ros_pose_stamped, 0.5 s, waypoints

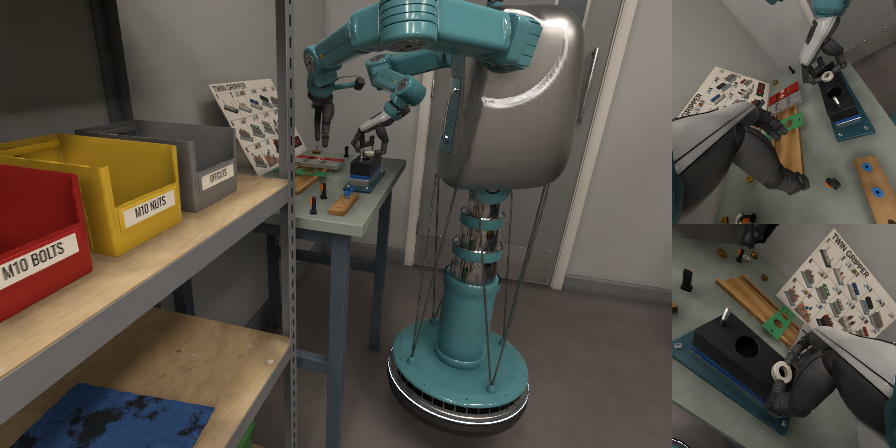R 349 -52 923, 1 2 -100, 99 -16 0, 15, tips 17 25 106, 18 66 107, 6 44 64. L 461 137 1004, 0 0 -100, -27 96 0, 70, tips 15 -4 124, 21 -89 125, 4 -89 125. Base. Camera 286 1223 1210, 11 -92 -37, -99 -13 3
right_pose: {position: {x: 0.3491, y: -0.0522, z: 0.9233}, orientation: {x: -0.760, y: -0.650, z: -0.010, w: 0.008}}
right_gripper: {position: 0.0148}
right_thumb: {thumb_x: 0.0168, thumb_y: 0.0252, thumb_z: 0.1062}
right_index: {index_x: 0.0179, index_y: 0.0659, index_z: 0.1073}
right_middle: {middle_x: 0.0060, middle_y: 0.0443, middle_z: 0.0642}
left_pose: {position: {x: 0.4613, y: 0.1366, z: 1.0040}, orientation: {x: 0.135, y: -0.991, z: -0.001, w: 0.001}}
left_gripper: {position: 0.0699}
left_thumb: {thumb_x: 0.0150, thumb_y: -0.0039, thumb_z: 0.1245}
left_index: {index_x: 0.0213, index_y: -0.0887, index_z: 0.1253}
left_middle: {middle_x: 0.0044, middle_y: -0.0890, middle_z: 0.1252}
base: {forward: 0.0000, left: 0.0000, turn_left: 0.000}

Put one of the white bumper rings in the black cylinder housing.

right_pose: {position: {x: 0.3486, y: -0.0521, z: 0.9222}, orientation: {x: -0.760, y: -0.650, z: -0.009, w: 0.008}}
right_gripper: {position: 0.0191}
right_thumb: {thumb_x: 0.0168, thumb_y: 0.0219, thumb_z: 0.1062}
right_index: {index_x: 0.0177, index_y: 0.0693, index_z: 0.1072}
right_middle: {middle_x: 0.0060, middle_y: 0.0443, middle_z: 0.0641}
left_pose: {position: {x: 0.4616, y: 0.1368, z: 1.0043}, orientation: {x: 0.135, y: -0.991, z: -0.001, w: 0.001}}
left_gripper: {position: 0.0704}
left_thumb: {thumb_x: 0.0151, thumb_y: -0.0046, thumb_z: 0.1244}
left_index: {index_x: 0.0213, index_y: -0.0893, index_z: 0.1253}
left_middle: {middle_x: 0.0045, middle_y: -0.0895, middle_z: 0.1252}
base: {forward: 0.0000, left: -0.0001, turn_left: 0.000}
